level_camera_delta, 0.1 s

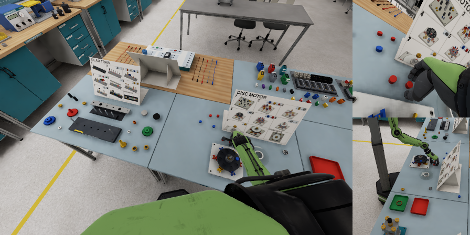R 370 839 370, 0 100 0, 51 0 86, 36, tips 15 22 124, 24 72 125, 6 73 125, -10 40 66. Base. Head -10 56. Camera 856, 0 83 56, 100 0 0

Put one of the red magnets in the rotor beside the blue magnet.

R500500500500500500496t500504500i500496500m500496500r500500500
